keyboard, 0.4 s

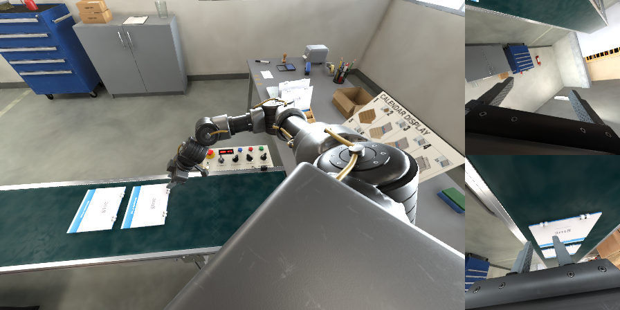R -247 614 402, -59 81 -4, 11 3 -99, 40. L -539 304 136, -80 22 56, -58 -52 -62, 110. Base. Head -46 49. Camera 688, 0 75 66, 100 0 0

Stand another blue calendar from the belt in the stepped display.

R> a4 f1 s3 k1 e1
